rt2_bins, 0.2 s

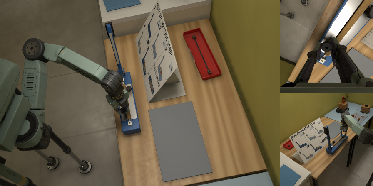R 526 240 103, 0 0 -100, 59 81 0, 24. Base. Camera 883 -335 1351, -20 46 -86, 97 21 -12

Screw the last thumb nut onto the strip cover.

0 128 127 126 128 128 128 255 128 128 128
